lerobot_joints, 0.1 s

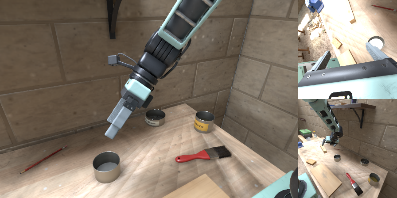R joints -4 16 9 126 56 49 84, 576 104 266, -8 66 -74, 90 -28 -34, 110. Torso joints 780. Camera 218 198 530, 78 -42 -47, -47 -88 1
{"j1.pos": -3.6, "j2.pos": 16.3, "j3.pos": 9.2, "j4.pos": 126.0, "j5.pos": 56.2, "j6.pos": 49.3, "j7.pos": 83.7, "grip.pos": 100, "t1.pos": 780.0}

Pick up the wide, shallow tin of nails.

{"j1.pos": -4.6, "j2.pos": 19.0, "j3.pos": 6.3, "j4.pos": 125.0, "j5.pos": 53.3, "j6.pos": 43.1, "j7.pos": 89.9, "grip.pos": 100, "t1.pos": 780.0}
